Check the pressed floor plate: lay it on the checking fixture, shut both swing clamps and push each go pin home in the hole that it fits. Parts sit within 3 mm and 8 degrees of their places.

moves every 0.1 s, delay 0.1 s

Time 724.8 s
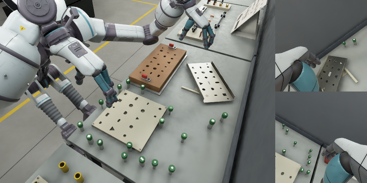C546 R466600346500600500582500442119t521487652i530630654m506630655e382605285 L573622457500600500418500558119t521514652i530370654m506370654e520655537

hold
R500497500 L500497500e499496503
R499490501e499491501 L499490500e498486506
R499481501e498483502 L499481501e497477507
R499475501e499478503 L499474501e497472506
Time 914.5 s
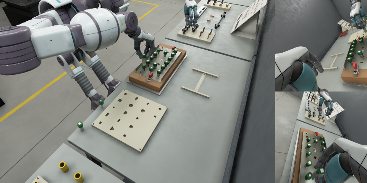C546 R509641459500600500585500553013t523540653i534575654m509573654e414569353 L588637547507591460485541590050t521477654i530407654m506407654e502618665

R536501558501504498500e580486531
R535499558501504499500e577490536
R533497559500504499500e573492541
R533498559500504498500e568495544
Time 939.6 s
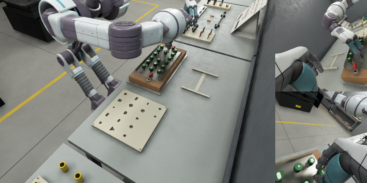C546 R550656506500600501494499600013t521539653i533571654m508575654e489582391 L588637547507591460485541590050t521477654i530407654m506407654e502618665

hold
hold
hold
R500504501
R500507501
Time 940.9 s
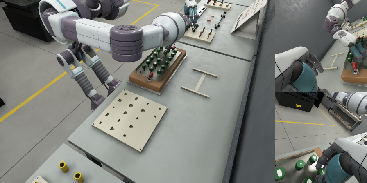C546 R550661507500600501494499600015t521538653i534572654m508575654e490586391 L588637547507591460485541590050t521477654i530407654m506407654e502618665

Ri500501500m500501500
Rt500497500i500503500m500503500
Rt501493500i500509500m500508500
Rt501491500i500512500m500509500
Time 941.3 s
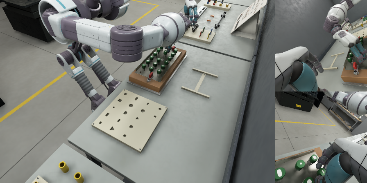C546 R550661507500600501494499600020t520535653i534574654m508578654e490586392 L588637547507591460485541590050t521477654i530407654m506407654e502618665

Rt501494500
Rt500499500m501502500
hold
hold
hold
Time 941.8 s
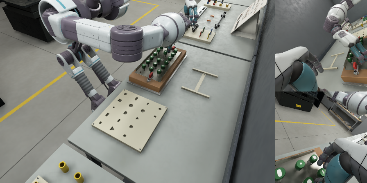C546 R550661507500600501494499600035t521530653i534585654m509585654e490586392 L588637547507591460485541590050t521477654i530407654m506407654e502618665

R500492500e500491502 L501499501t501501499
R500483499 L502497502i500499500m500499500
R500472497 L502496503t501501500
R499466493500501500500t500499500i500502500m500502500e492483495 L502497503t500502500i500498500m500498500
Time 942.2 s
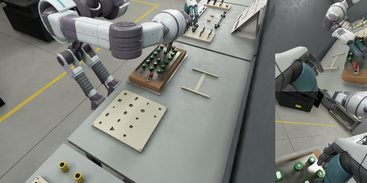C546 R550657506500600501494499600035t521530653i534585654m509585654e489583392 L589636547507591460485541590051t521477653i530406654m506406654e502617665

R498465480499504500500e483477487 L503496502
R495471467499508501500e473482476 L503495503t500502500i500498500m500498500
R492480457500510501500t500497500i500502500m500502500e466487470 L502494503t500502500
R492487452500511500500t500498500e462488469 L502493503i500498500m500498500
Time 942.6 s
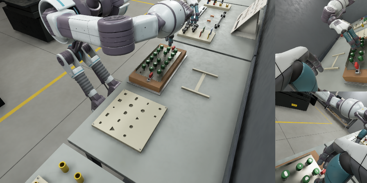C546 R548643496500600500502500600038t521529653i534587654m509587654e482575386 L590634549507591459485541590055t521479653i530404654m506404654e502617665

R490491449500511500500t500496500i500503500m500503500e459493468 L503493504t500502500
R490490448500511500500t500498500i500502500e456493469 L503493505
R490491446500511501500t500496500i500504500m500504500e456494472 L503493505t500502500i500498500m500498500
R489493446500511501500t500498500i500501500m500502500e455496474 L503494505
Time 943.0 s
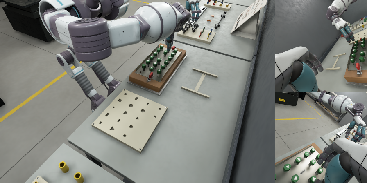C546 R544638474501600501519499598044t521526653i534590655m509590654e464571372 L591631551507591460485541590058t521481653i530403654m506403654e503617665

R489492448499511500500t500496500i500504500m500504500e455495477 L503493504t500503500i500497500m500498500
R487493450499512501500t500498500i500501500m500501500e456496480 L503494504t500502500i500499500
R488492450499512501500t501496500i500504500m500504500e457499482 L503493504t500503500i500498500m500498500
R490490448499511500500t501499500i500501500m500501500e457500484 L503494504t500501500
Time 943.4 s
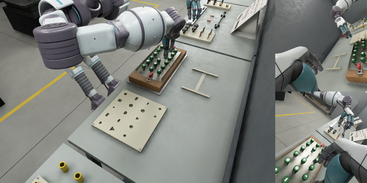C546 R539635451500600500536499593050t521523653i534593655m509594655e444570361 L593628553507591460485541590063t521484653i530401654m506401654e503617665

R490490447500511500500t500496500i500504500m500504500e458499487 L503494504t500503500i500497500m500497500
R490489447500511501500t500498500i500501500m500501500e460500489 L503494504t500501500i500499500m500499500
R490489447499511501500t500495500i500505500m500504500e462500491 L503494504t501503500i500497500m500498500
R491491447499511501500t500499500i500501500m500501500e463502492 L503494504t501501500i500499500
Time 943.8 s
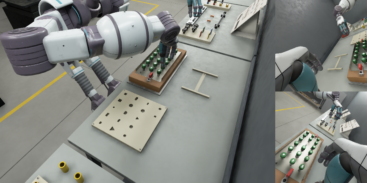C546 R534631428500600501551499586056t521520653i534596655m510597655e425570355 L594625554507591460485541590067t521486653i530399654m506398654e504617665

R490492446499512501500t500496500i500504500m500504500e465502494 L503495504t500502500i500498500m500498500
R490492446499512500500t500499500i500501500m500501500e464502495 L502496503t500501500
R490491447499511500500t500496500i500504500m500504500e469501497 L502496503t500502500i499498500m500498500
R490492449500511501500t500499500i500501500m499501500e473501498 L502496503m500499500
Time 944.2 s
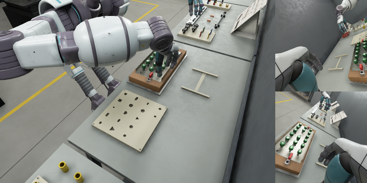C546 R530627404500600500565500576063t521517653i534599655m510600655e409572352 L595623556507591460485541590070t521487653i530397654m506397654e504617665

R492492454500511500500t500496500i500504500m499504500 L502497502t500502500m500499500
R494494460499509500500t500499500i500501500m500501500 L501498501i500499500m500499500
R495497470499507501500t500496500i500504500m500504500 L500499501
R496497480499505500500 L501498502
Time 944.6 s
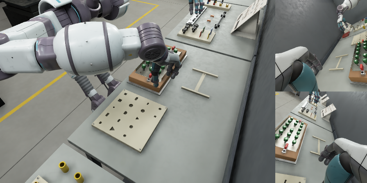C546 R526624385500600500576500565068t521514653i534602655m509603655e398573351 L596622557507591460485541590073t521489653i529395654m506395654e505616664

R498498490
R499499497
hold
hold
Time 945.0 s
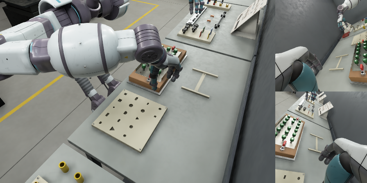C546 R525623381500600500578500563073t521511653i534605655m509605655e395574351 L596621557507591460485541590074t521489653i530395654m506395654e505616664

hold
hold
hold
hold
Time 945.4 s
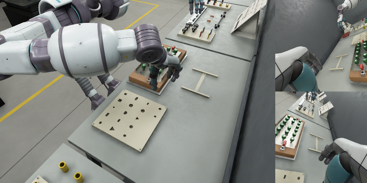C546 R525623381500600500578500563073t521511653i534605655m509605655e395574351 L596621557507591460485541590074t521489653i530395654m506395654e505616664

hold
hold
hold
hold
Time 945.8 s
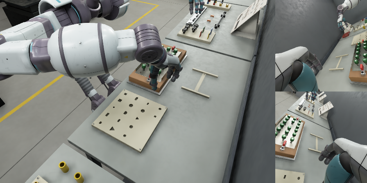C546 R525623381500600500578500563073t521511653i534605655m509605655e395574351 L596621557507591460485541590074t521489653i530395654m506395654e505616664

done
